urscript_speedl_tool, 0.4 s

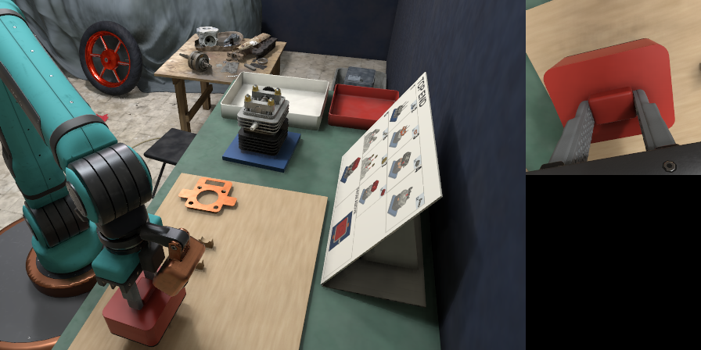R -190 558 395, 0 100 1, 32 -1 95, 40. Camera 1442, 0 63 77, 100 0 0

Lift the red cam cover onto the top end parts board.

speedl(in_tool([0.000, -0.001, 0.046, 0.00, 0.00, 0.00]), a=5)
rq_move(255)
